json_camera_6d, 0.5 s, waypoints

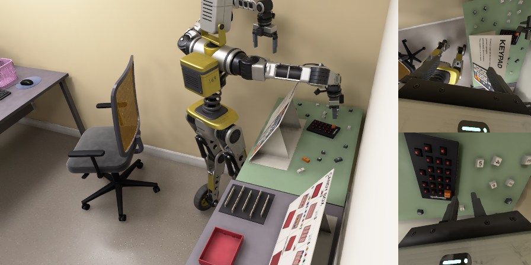R 712 -95 1833, 24 79 57, 30 -62 73, 30. L 330 -426 1750, 12 78 61, 66 39 -64, 110. Base. Camera 1197, -12 -78 -61
{"right": {"position": [0.712, -0.095, 1.833], "rotation": [-0.922, 0.008, 0.386, 0.299, -0.619, 0.726], "gripper": 0.030}, "left": {"position": [0.330, -0.426, 1.750], "rotation": [0.739, -0.483, 0.470, 0.662, 0.393, -0.638], "gripper": 0.110}, "base": [0.000, 0.000, 0.000]}

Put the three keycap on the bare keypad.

{"right": {"position": [0.723, -0.153, 1.903], "rotation": [-0.798, 0.602, -0.013, -0.405, -0.521, 0.751], "gripper": 0.030}, "left": {"position": [0.330, -0.426, 1.750], "rotation": [0.739, -0.482, 0.470, 0.662, 0.393, -0.638], "gripper": 0.110}, "base": [0.000, 0.000, 0.000]}
